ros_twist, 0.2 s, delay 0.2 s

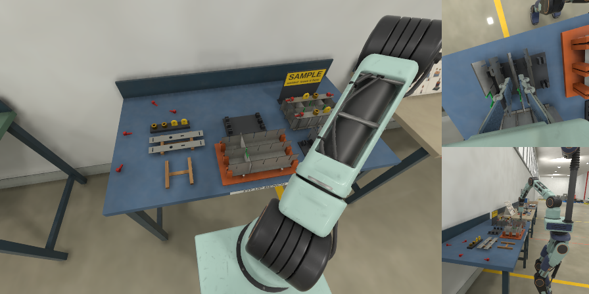R 390 -460 85, 0 0 -100, 1 100 0, 20. Base. Camera -8 120 729, 58 -12 -81, -20 -98 0

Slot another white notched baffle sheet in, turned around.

twist: {linear: {x: 0.000, y: 0.000, z: 0.000}, angular: {x: 0.00, y: 0.00, z: 0.00}}
gripper: {position: 0.020}
cmd_vel: {linear: {x: 0.000, y: 0.000}, angular: {z: 0.00}}
